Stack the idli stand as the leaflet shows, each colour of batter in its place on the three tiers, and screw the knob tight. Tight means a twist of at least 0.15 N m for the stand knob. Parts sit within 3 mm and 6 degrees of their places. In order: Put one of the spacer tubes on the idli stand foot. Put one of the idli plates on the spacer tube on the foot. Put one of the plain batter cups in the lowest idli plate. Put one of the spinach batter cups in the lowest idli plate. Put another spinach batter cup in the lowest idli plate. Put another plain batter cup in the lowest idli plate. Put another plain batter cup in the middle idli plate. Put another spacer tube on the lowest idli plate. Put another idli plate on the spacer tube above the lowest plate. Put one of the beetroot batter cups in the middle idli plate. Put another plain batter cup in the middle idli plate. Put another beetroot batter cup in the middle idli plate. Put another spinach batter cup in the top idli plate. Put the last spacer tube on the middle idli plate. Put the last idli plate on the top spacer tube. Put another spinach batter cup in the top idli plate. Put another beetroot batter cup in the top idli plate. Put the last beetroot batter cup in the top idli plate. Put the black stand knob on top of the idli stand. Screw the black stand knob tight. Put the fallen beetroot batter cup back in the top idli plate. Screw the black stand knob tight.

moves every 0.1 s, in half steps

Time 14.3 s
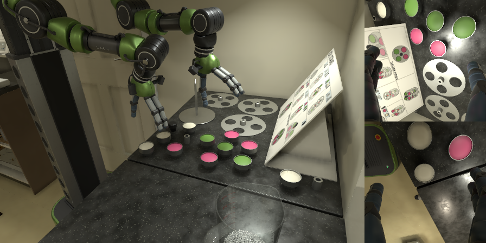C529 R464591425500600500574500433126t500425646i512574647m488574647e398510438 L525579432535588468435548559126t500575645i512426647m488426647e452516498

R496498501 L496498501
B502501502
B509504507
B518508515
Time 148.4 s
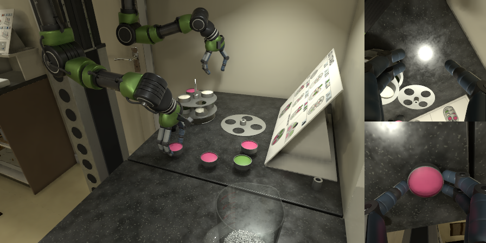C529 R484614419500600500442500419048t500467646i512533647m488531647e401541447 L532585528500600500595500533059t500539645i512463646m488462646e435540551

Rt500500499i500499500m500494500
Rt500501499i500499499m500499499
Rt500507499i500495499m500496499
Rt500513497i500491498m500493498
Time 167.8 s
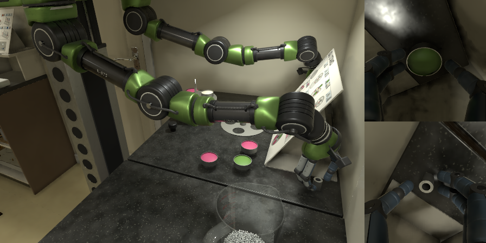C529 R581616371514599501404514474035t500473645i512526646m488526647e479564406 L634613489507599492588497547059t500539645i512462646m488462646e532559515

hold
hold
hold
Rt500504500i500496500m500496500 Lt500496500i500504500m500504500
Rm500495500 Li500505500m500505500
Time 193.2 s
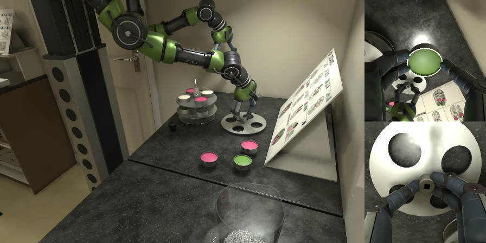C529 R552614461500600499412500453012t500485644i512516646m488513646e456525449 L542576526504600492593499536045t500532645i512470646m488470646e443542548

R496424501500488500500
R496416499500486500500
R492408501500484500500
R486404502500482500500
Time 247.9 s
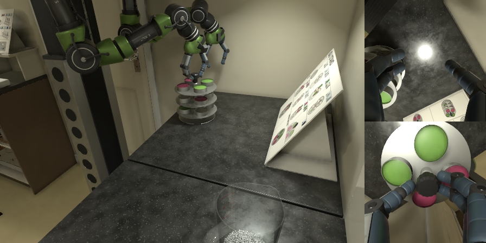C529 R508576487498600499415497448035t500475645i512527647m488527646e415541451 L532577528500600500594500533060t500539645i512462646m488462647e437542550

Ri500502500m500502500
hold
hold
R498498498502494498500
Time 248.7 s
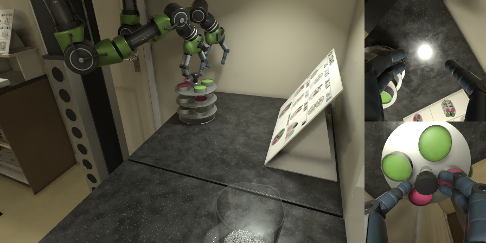C529 R507575487500600500426500433042t500470645i512529647m488529647e414542450 L532576528500600500594500533060t500539645i512462646m488462647e437541550

R496496499500412500500
R498498498500394500500
R500498500500380500500
R498498500502376500500
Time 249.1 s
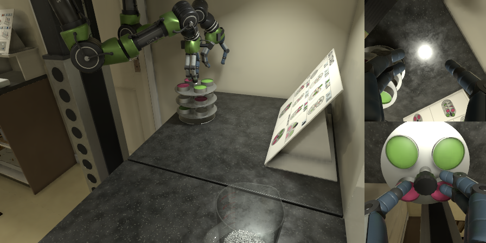C529 R507575486500600499477499403042t500470645i512529647m488529647e419541450 L532576528500600500594500533060t500539645i512462646m488462647e437541550

R498496500502376500500
R498496500502388500500
R498498500502404502500
R496498501500430502500
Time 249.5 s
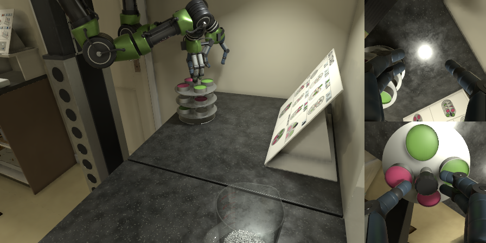C529 R506575487501600500537500407042t500470645i512529647m488529647e429538452 L532576528500600500594500533060t500539645i512462646m488462647e436541550

R496498501500458502500
hold
hold
Rt500505500i500495500m500495500
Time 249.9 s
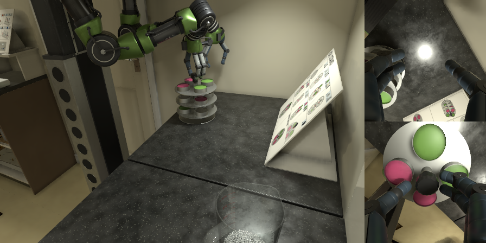C529 R506575487500600500549500413042t500470645i512529647m488529647e432537453 L532576528500600500594500533060t500539645i512462646m488462647e436541550

hold
Ri500495500m500495500
Rt500505500i500495500m500495500
Ri500495500m500495500
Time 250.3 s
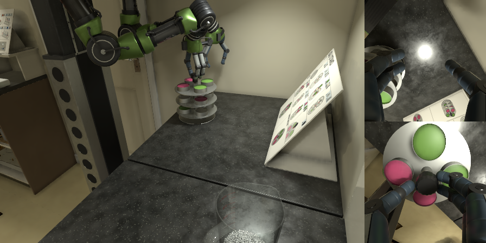C529 R506575487500600500549500413030t500476645i512524647m488524647e432537453 L532576528500600500594500533060t500539645i512462646m488462647e436541550

Rt500504500i500498500m500499500
Rt500504500i500501500m500501500
Rt500504499i500496499m500496499
Rt500508497i500491498m500491498
Rt500511495i500487496m500488496
R498500500500510500500t500511496
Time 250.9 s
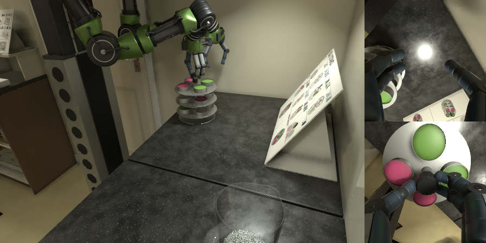C529 R506575487500600500549500413026t500479645i512522647m488522646e432537453 L532576528500600500594500533060t500539645i512462646m488462647e436541550

R498500500500528500500t500512496m500489497
R498500500500550500500
R498500500500570498500
R498500500500588498500
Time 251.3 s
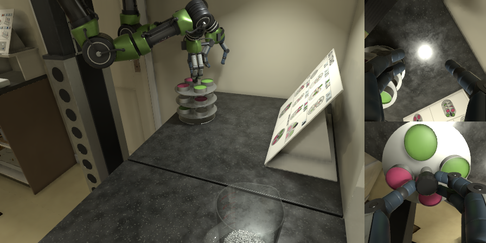C529 R507575487500600499522500402025t500479645i512522646m488521646e429538452 L532576528500600500594500533060t500539645i512462646m488462647e436541550

R498502500500602500500
R500502500502610500500
R500502500502614500500
R498502500502612498500
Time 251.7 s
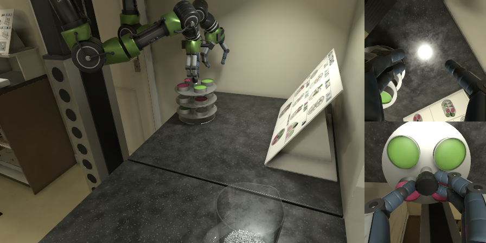C529 R507575487499600500461499408025t500479645i512522646m488521646e420541450 L532576528500600500594500533060t500539645i512462646m488462647e436541550

R498500500500606498500
R498500500500594498500
R498500500500580498500
R496500501500558498500
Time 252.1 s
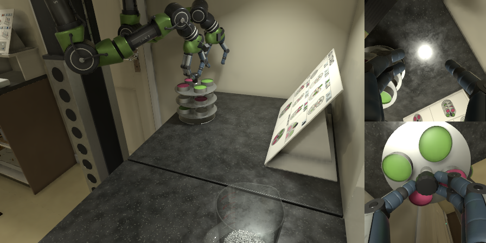C529 R507575487500600500420500440025t500479645i512522646m488521646e414542450 L532577528500600500594500533060t500539645i512462646m488462647e437541550

R496500501500534498500
hold
hold
hold
hold
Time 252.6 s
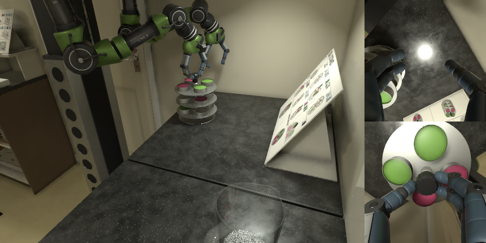C529 R507575487500600500414500448026t500478645i512522646m488521646e413542450 L532576528500600500594500533060t500539645i512462646m488462647e437541550

Rt500509497i500492498m500493498
Rt500503499i500497499m500497499
Rt500499500i500501500m500501500
Rt500498500i500502500m500502500
Rt500497500i500503500m500503500
Rt500496500i500504500m500504500
Rt500494500i500506500m500506500
Ri500504500
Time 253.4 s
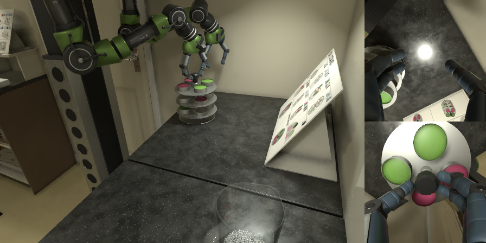C529 R507575487500600500414500448036t500474645i512527647m488526646e413542450 L532576528500600500594500533060t500539645i512462646m488462647e437541550

hold
Rt500498501
R498500498500496500500
R498498498500476500500
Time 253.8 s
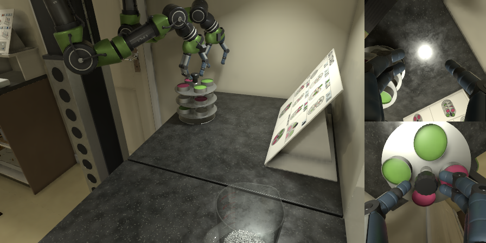C529 R507576487500600500415500447042t500470646i512529647m488529646e413542450 L532576528500600500594500533060t500539645i512462646m488462647e437541550

R498496498500450500500
R496496501500420500500
R496498501500398500500
R496500501500380500500
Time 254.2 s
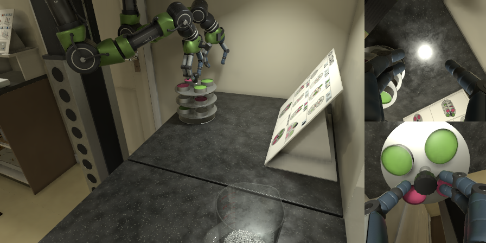C529 R507575487500600499447499415042t500470646i512529647m488529646e416541450 L532576528500600500594500533060t500539645i512462646m488462647e437541550

R498498500502370500500
R498498500502368500500
R498496500502372500500
R498496500502388500500
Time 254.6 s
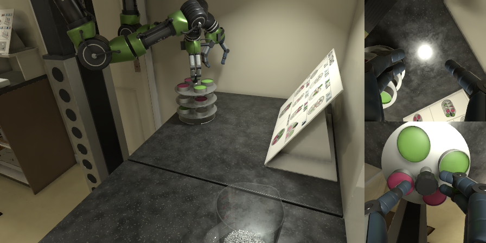C529 R506575487501600499517499401042t500470646i512529647m488529646e425539451 L532576528500600500594500533060t500539645i512462646m488462647e437541550

R498496500502408502500
R496498501500442502500
R496498501500470502500
hold
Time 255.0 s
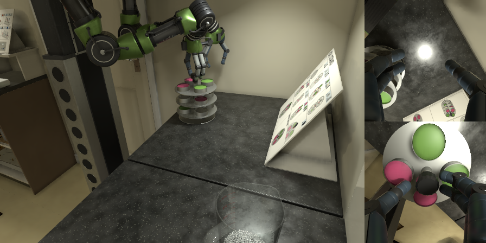C529 R506575487500600500548500412042t500470646i512529647m488529646e432537453 L532577528500600500594500533060t500539645i512462646m488462647e436541550

R498498500t500505500i500496500m500496500
Rt500506500i500495500m500495500
Rt500506500i500495500
Rt500506500i500495500m500495500
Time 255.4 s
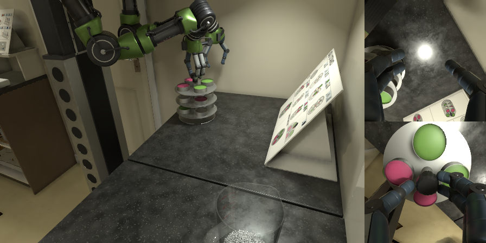C529 R506575487500600500549500413032t500475646i512525647m488525646e432537453 L532576528500600500594500533060t500539645i512462646m488462647e436541550

Rt500506500i500495500m500495500
Rt500506500i500499500m500500501
Rt500502500i500499500m500499500
Rt500506498i500495499m500495499
Rt500510496i500491497m500491497
Rt500513494i500488496m500488496
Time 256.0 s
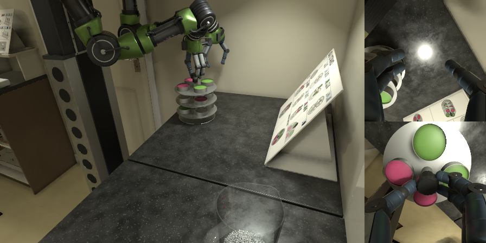C529 R506575487500600500549500413026t500480646i512523647m488523647e432537453 L532576528500600500594500533060t500539645i512462646m488462647e436541550

R498498498500502500500t500512495
R498498500500518498500t500513495i500488497
R498500500500538498500m500489497
R498500500500562500500
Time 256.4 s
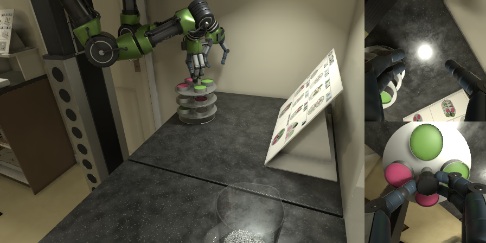C529 R506575487500600500537500407025t500480645i512523646m488522646e431538452 L532576528500600500594500533060t500539645i512462646m488462647e436541550

R500500500500580500500
R498500498500596500500
R498500498502606500500
R498500498502612498500
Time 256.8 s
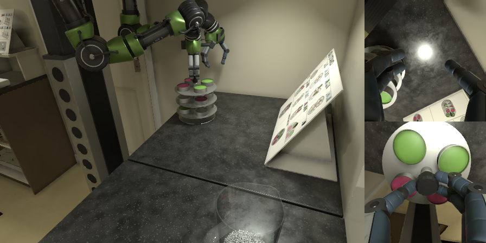C529 R507575487499600500484499401025t500480645i512522646m488522646e424540451 L532577528500600500594500533060t500539645i512462646m488462647e436541550

R497500496502614498500
R497498496500610498500
R498498498500602498500
R498500498502586498500
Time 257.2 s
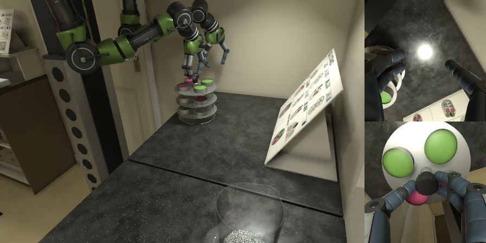C529 R507575487499600500430499428025t500479645i512522646m488521646e416541450 L532577528500600500594500533060t500539645i512462646m488462647e437541550

R496500501502568498500
R496500501500544498500
hold
hold
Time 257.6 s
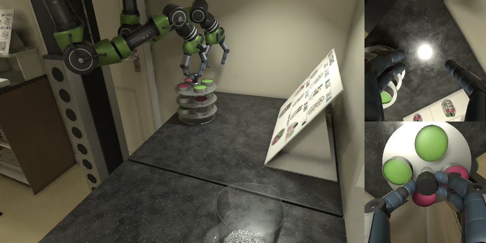C529 R507575487500600500415500448025t500479645i512522646m488521646e413542450 L532576528500600500594500533060t500539645i512462646m488462647e437541550

R496500501500502500500
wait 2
Rt500507498i500495499m500495499
Rt500501500i500499500m500499500
Rt500498500i500501500m500502500
Rt500497500i500503500m500503500
Rt500497500i500504500m500504500
Rt500493500i500507500m500506500
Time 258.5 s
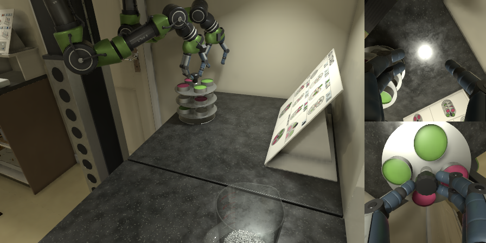C529 R507576487500600500415500448031t500476645i512525647m488524647e413542450 L532576528500600500594500533060t500539645i512462646m488462647e436541550

Ri500505500
R498498498i500503500m500503500
hold
hold
